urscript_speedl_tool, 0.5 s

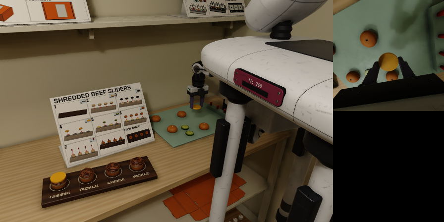R 182 579 1279, 0 100 1, 92 0 40, 52. Base. Camera 673, 1 43 90, 100 -2 0

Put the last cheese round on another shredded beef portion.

speedl(in_tool([-0.082, -0.153, -0.044, 0.00, 0.00, 0.00]), a=5)
rq_move(140)
set_base([0.000, 0.000, 0.000])
